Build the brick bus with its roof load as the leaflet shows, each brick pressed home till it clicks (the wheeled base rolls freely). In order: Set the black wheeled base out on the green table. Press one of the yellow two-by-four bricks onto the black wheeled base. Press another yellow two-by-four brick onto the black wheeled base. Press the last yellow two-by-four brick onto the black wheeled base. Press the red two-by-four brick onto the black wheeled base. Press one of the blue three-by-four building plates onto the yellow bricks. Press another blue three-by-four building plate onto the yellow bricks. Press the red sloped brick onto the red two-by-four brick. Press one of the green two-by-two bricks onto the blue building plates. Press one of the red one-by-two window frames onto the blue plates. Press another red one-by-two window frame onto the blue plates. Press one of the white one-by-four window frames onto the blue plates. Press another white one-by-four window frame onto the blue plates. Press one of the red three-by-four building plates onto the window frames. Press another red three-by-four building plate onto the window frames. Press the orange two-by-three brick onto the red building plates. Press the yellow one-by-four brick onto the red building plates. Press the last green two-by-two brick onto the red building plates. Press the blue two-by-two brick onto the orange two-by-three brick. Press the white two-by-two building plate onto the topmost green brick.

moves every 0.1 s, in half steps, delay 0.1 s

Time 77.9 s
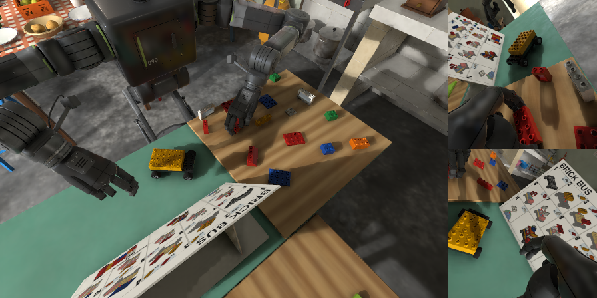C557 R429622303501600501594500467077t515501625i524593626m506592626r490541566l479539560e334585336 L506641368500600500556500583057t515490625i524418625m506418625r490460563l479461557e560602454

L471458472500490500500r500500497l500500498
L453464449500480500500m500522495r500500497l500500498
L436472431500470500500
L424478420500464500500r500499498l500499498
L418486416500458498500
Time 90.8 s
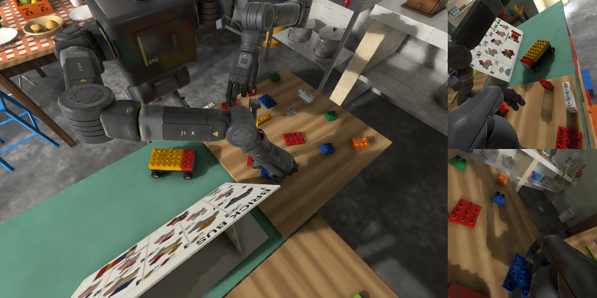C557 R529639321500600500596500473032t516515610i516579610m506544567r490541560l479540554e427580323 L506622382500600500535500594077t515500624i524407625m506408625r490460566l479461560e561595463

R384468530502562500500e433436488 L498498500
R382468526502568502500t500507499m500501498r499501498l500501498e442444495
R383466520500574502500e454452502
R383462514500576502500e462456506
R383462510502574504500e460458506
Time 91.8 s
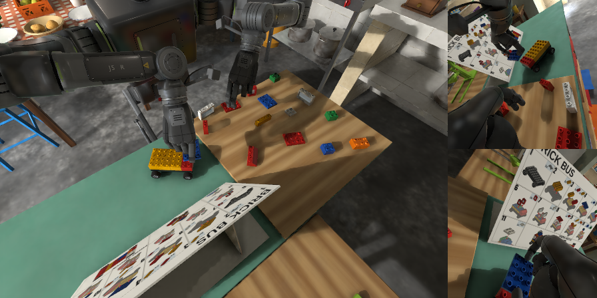C557 R470623330501600500513499401032t516515610i516579610m506545563r490542557l478542551e397556322 L505622382500600500535500594077t515500624i524407625m506408625r490460566l479461560e561595463

R446534503502520504500e486516493
R470544502500510504500e502518492
R488542501500504502500
R496528502
R498512502
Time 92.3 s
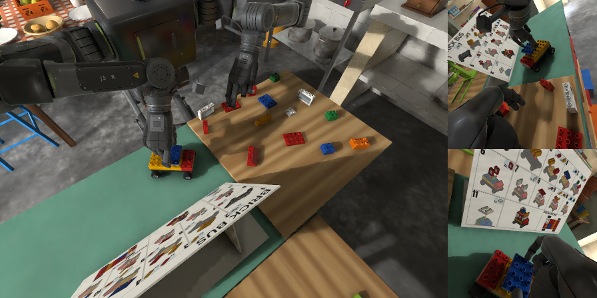C557 R458632330500600500496500400032t516515610i516579610m506545563r490542557l478542551e393560320 L505622382500600500535500594077t515500624i524407625m506408625r490460566l479461560e561595463

hold
hold
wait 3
R500500502
hold
hold
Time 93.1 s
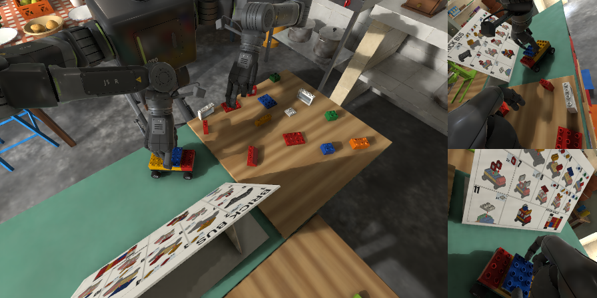C557 R458633330500600500496500400032t516515610i516579610m506545563r490542557l478542551e394560320 L505622382500600500535500594077t515500624i524407625m506408625r490460566l479461560e561595463

hold
R498498502498502494500
R498498504497502488500
R498500504
R498502502
R498504500
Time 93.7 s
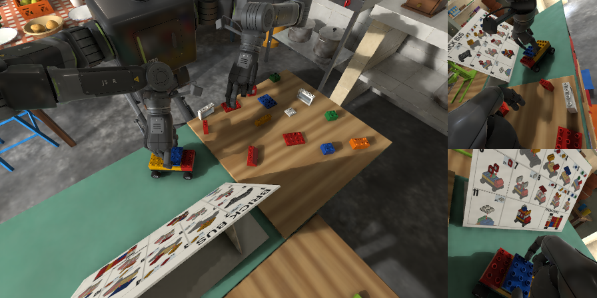C557 R458633331505600499495499400032t516515610i516579610m506545563r490542557l478542551e393561319 L505622382500600500535500594077t515500624i524407625m506408625r490460566l479461560e561595463

R498504500
R498506500
R498508502
R498514502
R498520500502500500500
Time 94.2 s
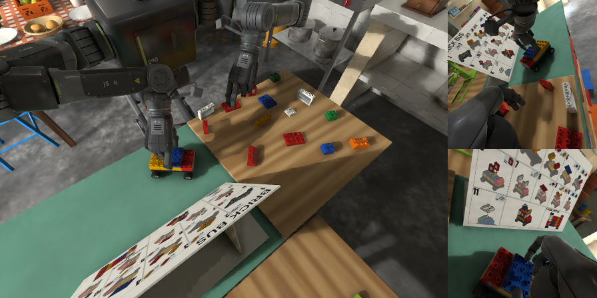C557 R459635330506600498495498400032t516515609i516579610m506545563r490542557l478542551e393562319 L505622382500600500535500594077t515500624i524407625m506408625r490460566l479461560e561595463

R496526500504500500500
R494532500506500502500t500504500i500496500m500500501l501500501
R494538500506500502500i500496501m500499502r500500501l501499501
R496540500
R494538500504500502500m500499503r500499502l500499502
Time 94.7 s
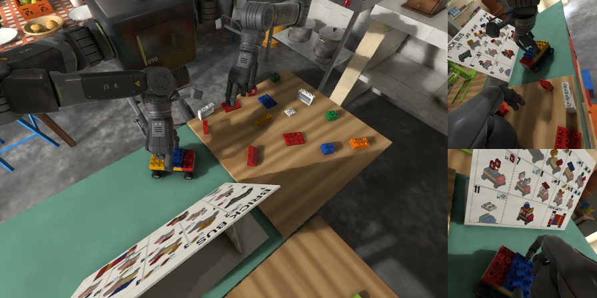C557 R459636331507600500495500400032t516515607i516580608m506544565r490542557l479541552e392563318 L505622383500600500535500594077t515500624i524407625m506408625r490460566l479461560e561595463

hold
R494538500500500504500
R494534500496500504500
R494518500e516496503
R494502498
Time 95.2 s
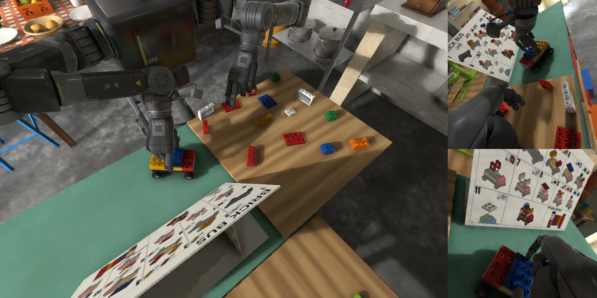C557 R459636331507600498495499400032t516515607i515581608m506544567r490541559l478541554e393563318 L505622383500600500535500594077t515500624i524407625m506408625r490460566l479461560e561595463

R496500498
R496500500
R496502502
hold
hold
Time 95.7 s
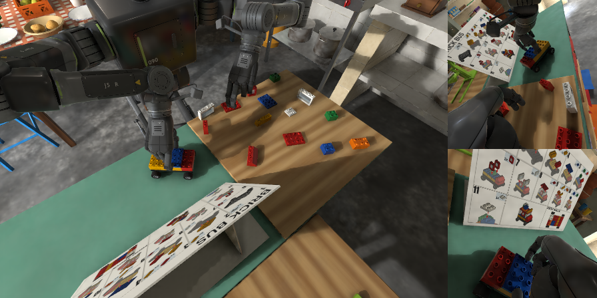C557 R459635330506600498495499400032t515514609i515579610m506544567r490541559l478541554e393562319 L505622382500600500535500594077t515500624i524407625m506408625r490460566l479461560e561595463

Li499500500m500501500
Lt500503500i497496500m499512499
Lt500507500i494492500m499532484
Lt500511499i493489499m500545461
Lt500510499i494492498m501533456
Lm501516470
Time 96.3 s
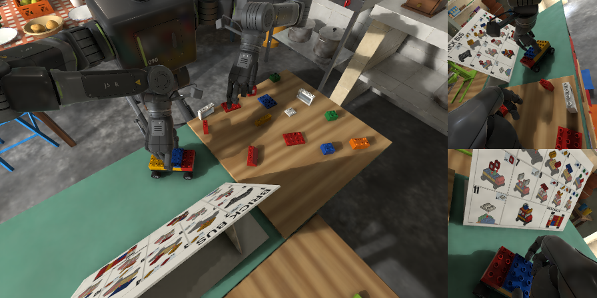C557 R459635330506600498495499400032t515514609i515579610m506544567r490541559l478541554e393561319 L505622382500600500535500594072t515506624i519398625m505440609r490460566l479461560e561595463

hold
Lm500502493
hold
hold
hold
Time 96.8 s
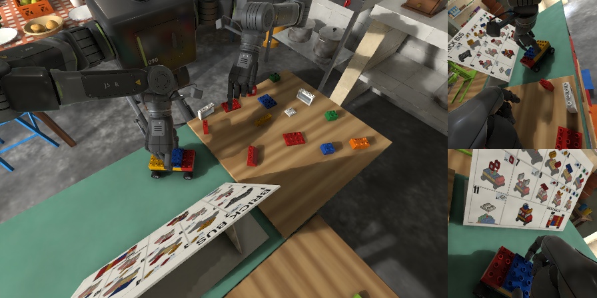C557 R459635330506600498495499400032t515514609i515579610m506544567r490541559l478541554e393561319 L505622382500600500535500594072t515512623i515395624m506456575r490460566l479461560e561595463

hold
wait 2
R498500502t500503500i500498500 L510496507498510500500t500492502i499510502
R498498502t500501500i500499500 L521494515498522500500t500486502i499515502
R498496502t500499501i500501501 L531496522500538500500t500485500i500517496
Rt500498502i500502502 L533500522500552500500t500488496i500512491
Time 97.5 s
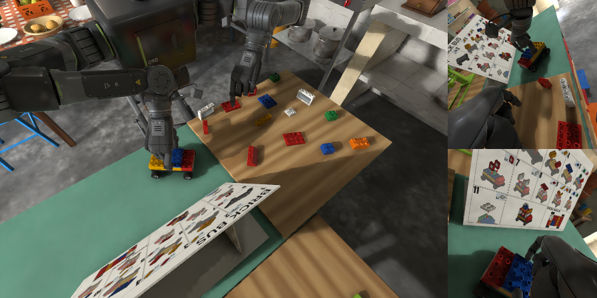C557 R459635330506600498495499400032t515514609i515579610m506544567r490541559l478541554e393561319 L509621384500600500549500587052t515500625i515410625m506457574r490460566l479461560e561596468

R498496502t500498503i500502503 L537504522500566500500t500491491i500507490
R498490500i500501502 L537506524500574498500t500493491i500504492
R496474500500496500500 L535508524500582498500t500498495i500503494
R492454496500490500500m500500502r500500501l500500501 L533508522500584500500t500497495i500501500
R481436485500470502500m500500504r500500503l501498503 L533510522502584500500t500495498i500504499m500500499r500500499l500500499
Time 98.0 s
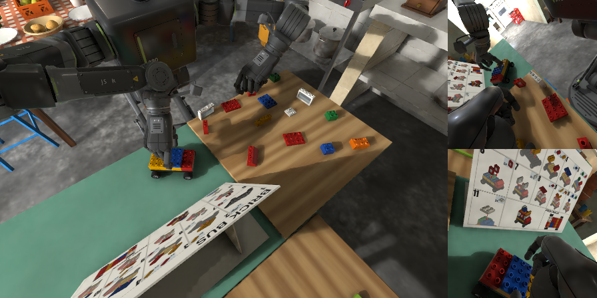C557 R458632330506600499497499400035t515512612i515581613m506544567r490541559l478541554e392560319 L518623389500600499589500545037t515490616i515419612m506457574r490460566l479461560e560599469

R469428474500448502500m500500505r500500504 L531512520500582498500t500498496i500500499m501500500r500500499e500504454
R458430462500430502500m500500505l501499503 L529514520500582498500t500498501i501503499
R448440455500422502500r500500502 L529516520500582498500t500495500i501505499m500500498r500500498l500499498
R445450449498420502500m500500502r500500502l500500502e352558538 L529520518502582498500t500501499i500499500m499500500r500500501l500500501e498488456
R447460449498422502500m500500501r500500502e378560542 L529522518502578496500t500502497r500500501l500500501e502462466
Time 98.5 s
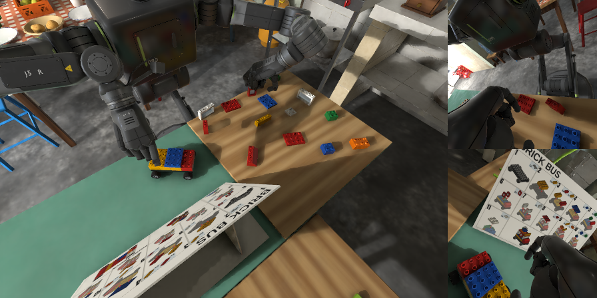C557 R447614320503600501554500416035t515512612i515581613m506543573r490541564l479539558e354566326 L527628395499600499594501467029t515484613i516423612m506457573r490460565l479461558e560601456

R446468451498424504500l500500502e406558539 L529522518500572496500t500503498e501452474
R444474451496428504500r500499501e430554534 L527524517500568498500m500500501e499462476
R444480451496438502500r500499501e451542527 L525526515500560500500e499466482
R446488453498448502500e465532520 L521528515500552500500e501468490
R458496464498466502500e479520513 L515526513500536498500e500476494
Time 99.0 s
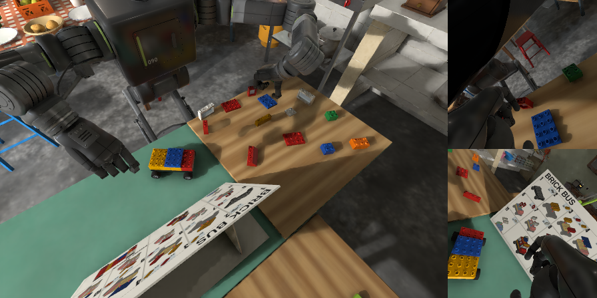C557 R433608307500600501592500460035t515512612i515581613m506543574r490540566l478539560e337578334 L534634399500600500561500421034t515487611i515419612m506457574r490460566l479461560e560591451

R469504474498484500500 L512524509500520498500e500488498
R485504487498494500500 L508516506e500496502
L504506504500502500500
hold
hold
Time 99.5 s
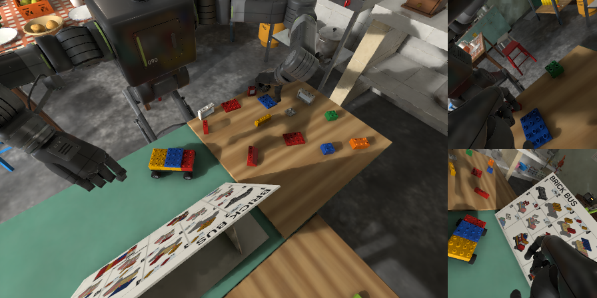C557 R429609303501600500595499467035t515512612i515581613m506543574r490540566l478539560e335580336 L536638400500600500554500416034t515487611i515419612m506457574r490460566l479461560e560589451

hold
hold
hold
R500496504 L500498504
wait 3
L504514502e500496502
L506530502500498500500e500492502
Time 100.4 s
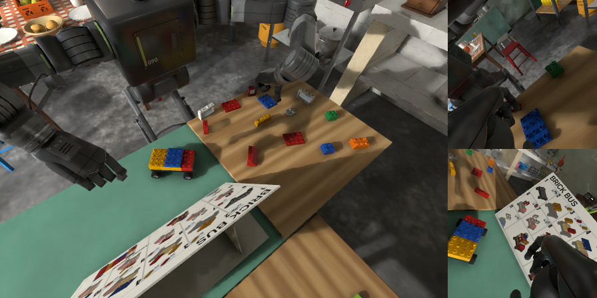C557 R429609304500600500594500467035t515512612i515581613m506543574r490540566l478539560e335580335 L536638400500600500554500416034t515487611i515419612m506457574r490460566l479461560e560589451

L504536502e500488500
L502530502e500488498
L500516502e500492500
hold
hold
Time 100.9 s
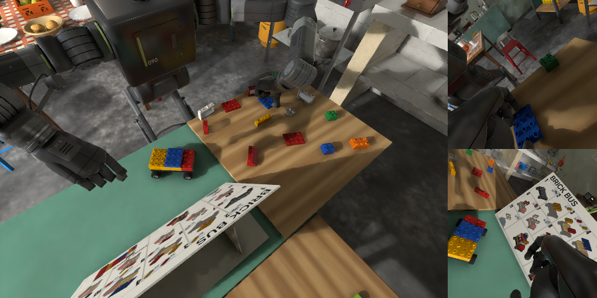C557 R429609304500600500594500467035t515512612i515581613m506543574r490540566l478539560e335580335 L537645400500600500555500416034t515487611i515419612m506457574r490460566l479461560e560587451

L500500504
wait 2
L500500502t501497496i501502496
L500502500t500499500i500501500
Lt500496500i500504500m500500498r500500499l500500499
Lt500496500i500504500m500500497r500500497l501500497
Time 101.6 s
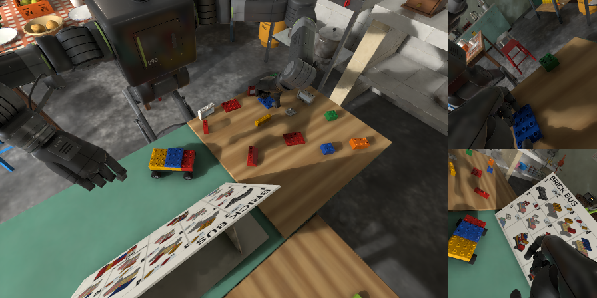C557 R429609304500600500594500467035t515512612i515581613m506543574r490540566l478539560e335580335 L537646400500600500555500416033t515486609i516420610m506457574r490460566l479461560e560587450

hold
Lm501500497r500500497
Lm501500497r500500497l500499498
L500488502m500500497
L500468502m500500497r500499498l500499498e498470500
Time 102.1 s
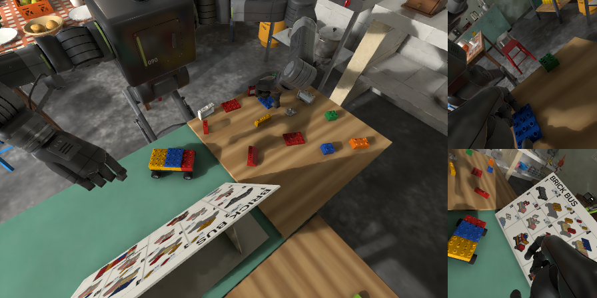C557 R429609304500600500594500467035t515512612i515581613m506543574r490540566l478539560e335580335 L537645400500600500555500416031t515485609i515421610m507457569r490460561l479460556e560587450

L492452496500496500500e496460496
L477448485500490500500t501495499i501505499m500499498r500499498l500499498e495466488
L456452470500476500500i501506499m500499498e493476476
L432458450500456500500t500494499i501507498m500499498r500499498l500499498e492482468
L415464436500438500500m500500497r499499498l500499498e492488468
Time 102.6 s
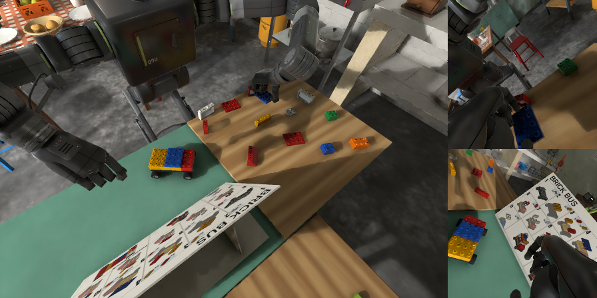C557 R429609304500600500594500467035t515512612i515581613m506543574r490540566l478539560e335580336 L531634395500600500564500424032t516485609i516421610m506456566r490459559l479459553e559580448

L406472429498424502500t500493499m500500498r499499498e493498472
L402480429498416502500m500500498r499499498e493496476
L403484431498412502500e495490486
R500496504500500500500 L407486431498410500500e493482486
L409490433498408502500e491476485
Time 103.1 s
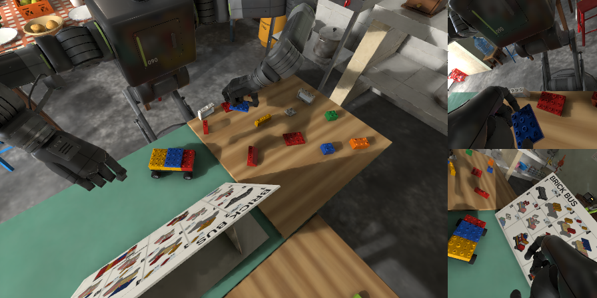C557 R429609304500600500594500467035t515512612i515581613m506543574r490540566l478539560e335580335 L504629375501600501600499492032t515485609i515421610m506456563r489457557l478458552e556576440

L409492433498410502500e485462479
Re500500500 L411494433498410502500e475442471
L415496438496414502500e462426460
L425498446496426502500e448410457
L432498452496434502500
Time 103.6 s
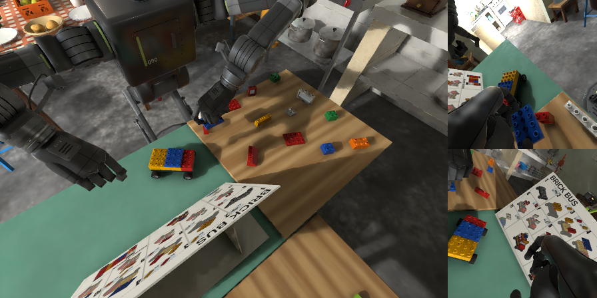C557 R429609304500600500594500467035t515512612i515581613m506543574r490540566l478539560e335580336 L484628359500600501582499558032t515485609i515421610m506456563r489457557l478458552e551565433

L438500457498442500500
L442498459498448500500
L446500461498452500500
L448500461498452500500
L442502457498452500500e366446451
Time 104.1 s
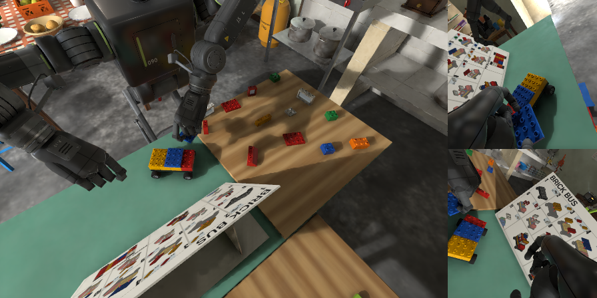C557 R429609304500600500594500467035t515512612i515581613m506543574r490540566l478539560e335580335 L467628347500600501541500591032t515485609i515421610m506456563r489457557l478458552e517533417

L434504453498450500500e411496443
L433504448498452500500e447530437
L436506451498460500500e463546438
L444506457498474500500e475552443
L456508470500488500500e488548455
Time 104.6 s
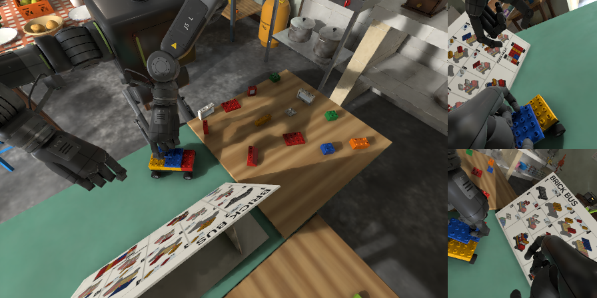C557 R429609304500600500594500467035t515512612i515581613m506543574r490540566l478539560e335580335 L450630334500600500506500600032t515485609i515421610m506456563r489457557l478458552e502539403

L471504480e496538468
L486502491e499520484
L496498500498500500500e498508494
Le498502498
hold
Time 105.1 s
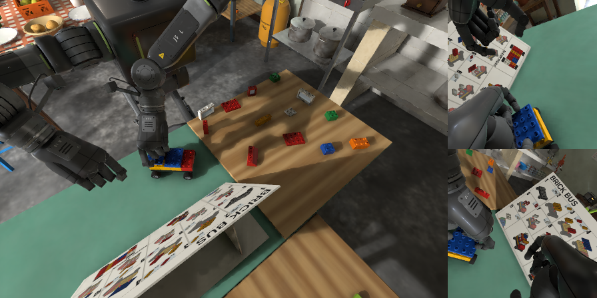C557 R429609304500600500594500467035t515512612i515581613m506543574r490540566l478539560e335579335 L446631331500600500505500600032t515485609i515421610m506456563r489457557l478458552e502544399

hold
L502502504500498506500
L504504504497498510500e524518497
L506506504
L504506504500500504500e518526491
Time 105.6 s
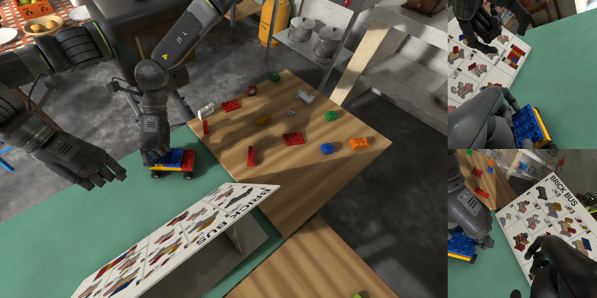C557 R429609304500600500594500467035t515512612i515581613m506543574r490540566l478539560e335579335 L446632331496600499504501600032t515485609i515421610m506456563r489457557l478458552e505546399

L500506504e515524491
L500506502e513524491
L500506502e509522490
L500508502e507522490
L500510502e509524490
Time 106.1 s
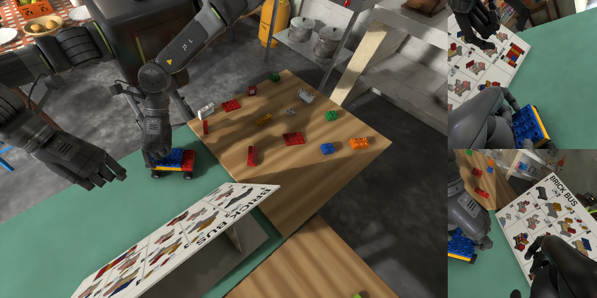C557 R429609304500600500594500467035t515512612i515581613m506543574r490540566l478539560e335579335 L446634331495600499504501600032t515485609i515421610m506456563r489457557l478458552e509551397

L502516502502500500500e507528488
L502522502e507528488
L500528504504500498500e505532486
L502534504506500498500t500495500i500503501m500500501e505538484
L502540502m500500502r500500501l501501501e503538484
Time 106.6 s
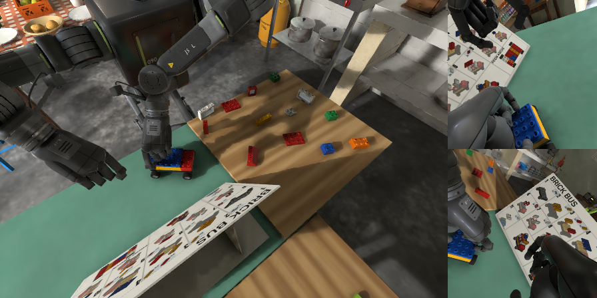C557 R429609304500600500594500467035t515512612i515581613m506543574r490540566l478539560e335579335 L446636331495600500504500600033t516486608i516421608m506456563r489457557l478458552e512558395

L504538502e503530488
Lm500500503r500501502l501501502e501524490
L504534502500500498500
L506532504496500500500e506526492
L506518504e516530495
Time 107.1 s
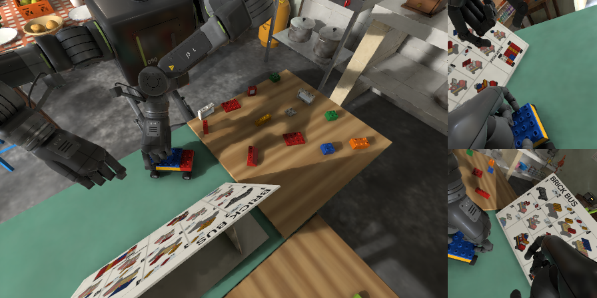C557 R429609304500600500594500467035t515512612i515581613m506543574r490540566l478539560e335580335 L446636331495600499504501600032t516485607i516420608m506456567r490458559l479459553e513560394

L506500502e518532497
L504496502e508520496
L502498502e502508498
Le500506498
hold
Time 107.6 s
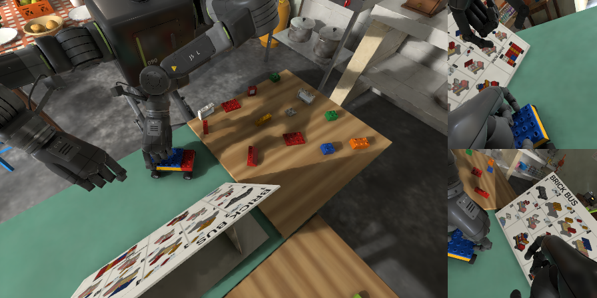C557 R429609303500600500594500467035t515512612i515581613m506543574r490540566l478539560e335580335 L446635331495600499504501600032t515486609i515421610m506456567r490458559l479459553e516564394

hold
hold
L502498502t500497500i500502500
Lt500499500i500501500e500512496
L500496502t500501501i500499501e504518496
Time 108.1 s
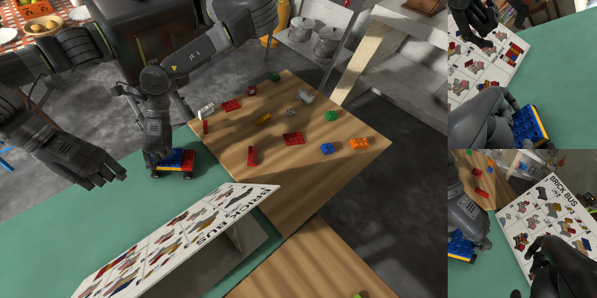C557 R429609304500600500594500467035t515512612i515581613m506543574r490540566l478539560e335580335 L446635331495600499504501600032t515485609i515421610m506456567r490458559l479459553e517565394

Lt500502502i500498503e508524496
L500496504e504520496
L500492504t500502502m500500501r500500501l500500501e504520496
L500472504e508514500
L502458502m500501503r500500502l500500502e506512500
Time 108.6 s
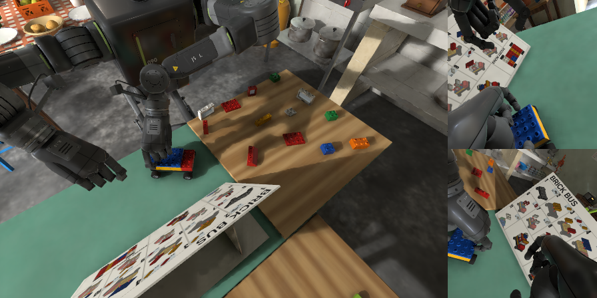C557 R429609304500600500594500467035t515512612i515581613m506543574r490540566l478539560e335580335 L446633331495600499504501600036t515488611i515419613m506456567r490458560l478459554e519570394

L502466502m500501504r500502503l501502503e504508500
Lm500501505r500502503l500501504
Li500499500m500500504r500502503l501501503
L500496502r500500502l500500502
Lr500500502
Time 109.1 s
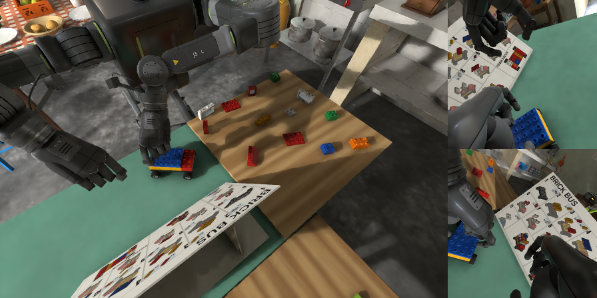C557 R429609304500600500594500467035t515512612i515581613m506543574r490540566l478539560e335580335 L447629331495600499504501600036t515488612i515418613m506457573r490461564l479461558e520571394

Lm500500501l500500501
Lr500500501
Lt500502503i499497504
Lt501508509i499490510
Lt500516512i499482511
Lt501520508i501482506r500499501
Lt499516503i501490502
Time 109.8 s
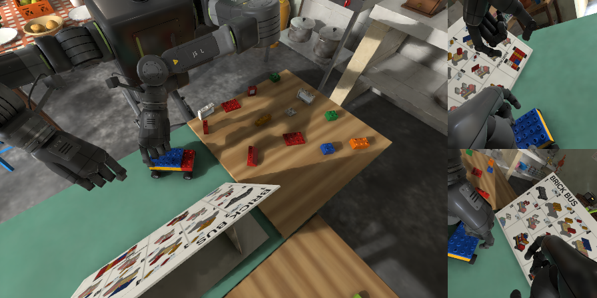C557 R429609304500600500594500467035t515512612i515581613m506543574r490540566l478539560e335580335 L447629331495600499504501600055t516500623i514402624m506457574r490460565l478461559e520571394

Lt500507500i501495500
Lt499503499
hold
L504498504t499498501i500502501
L522496505t500492501i500505501
